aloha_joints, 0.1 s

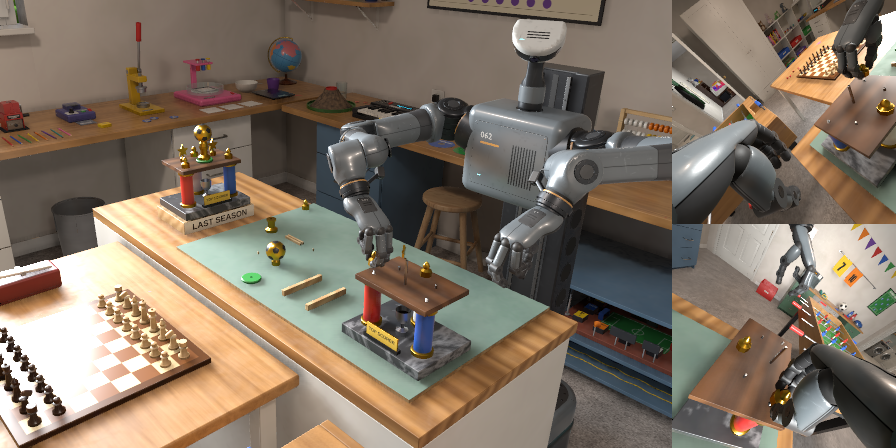R joints 75 38 -54 81 94 -66 -23, 643 24 195, 2 2 -100, 24 97 3, 17, tips 17 29 123, 25 63 125, 6 61 124, -14 43 57. L joints 75 99 -68 119 89 -53 28, 581 312 252, 0 0 -100, -97 26 0, 35, tips 17 -21 123, 26 -72 124, 6 -72 124, -13 -40 66. Torso joints 564. Base. Camera 1521 832 799, -63 -66 -40, -73 68 2
[1.315, 1.733, -1.193, 2.071, 1.559, -0.923, 0.481, 0.36, 0.017, -0.021, 0.123, 0.026, -0.072, 0.124, 0.006, -0.072, 0.124, -0.013, -0.040, 0.066, 1.307, 0.658, -0.949, 1.416, 1.641, -1.159, -0.402, 0.17, 0.017, 0.029, 0.123, 0.025, 0.063, 0.125, 0.006, 0.061, 0.124, -0.014, 0.043, 0.057, 0.564, 0.000, 0.000, 0.000]

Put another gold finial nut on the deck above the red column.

[1.315, 1.732, -1.193, 2.070, 1.559, -0.923, 0.481, 0.36, 0.018, -0.021, 0.123, 0.026, -0.072, 0.125, 0.006, -0.073, 0.124, -0.013, -0.041, 0.066, 1.303, 0.648, -0.945, 1.395, 1.657, -1.166, -0.413, 0.02, 0.020, 0.053, 0.115, 0.024, 0.048, 0.119, 0.006, 0.051, 0.119, -0.013, 0.043, 0.057, 0.564, 0.000, 0.000, 0.000]
